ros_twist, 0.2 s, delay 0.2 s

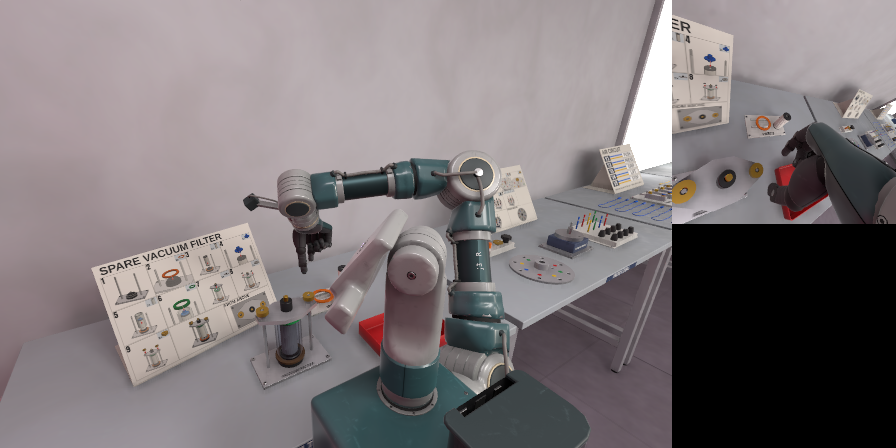R 449 -47 279, -1 1 -100, 75 -67 -1, 28, tips 15 17 124, 15 76 125, 6 44 74, -10 40 66, -21 39 60. Base. Camera -204 253 657, 80 -47 -37, -51 -86 -2

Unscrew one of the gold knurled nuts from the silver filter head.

twist: {linear: {x: 0.025, y: -0.011, z: -0.140}, angular: {x: 0.02, y: 0.02, z: -0.63}}
gripper: {position: 0.028}
thumb: {thumb_x: 0.000, thumb_y: 0.000, thumb_z: 0.000}
index: {index_x: 0.000, index_y: 0.000, index_z: 0.000}
middle: {middle_x: 0.000, middle_y: 0.000, middle_z: 0.000}
ring: {ring_x: 0.000, ring_y: 0.000, ring_z: 0.000}
little: {little_x: 0.000, little_y: 0.000, little_z: 0.000}
cmd_vel: {linear: {x: 0.000, y: 0.000}, angular: {z: 0.00}}
